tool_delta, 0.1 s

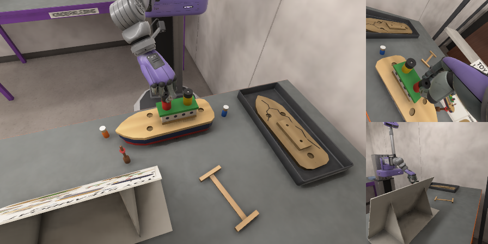R -46 402 423, 0 100 1, 67 1 -75, 21, tips 16 30 121, 24 64 123, 7 67 123, -8 28 65, -17 31 57. Base. Camera 574, 1 79 62, 100 -1 0

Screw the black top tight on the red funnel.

R499501500499499559485t501511497i499493499m500495499r500500498l500500500 B500500500
